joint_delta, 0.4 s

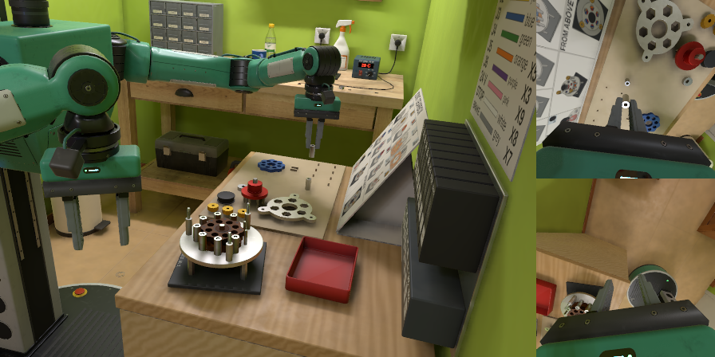R joints 89 79 -72 117 -83 105 -80, 460 -431 183, 0 0 -100, -88 -48 0, 46. L joints 81 32 -67 83 79 -107 -32, 673 196 134, 0 0 -100, -98 -17 0, 13. Torso joints 529. Camera 766 -878 503, -17 90 -41, 98 21 6

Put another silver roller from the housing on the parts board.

R499501500501499499500500 L524549386502539599475497 T501
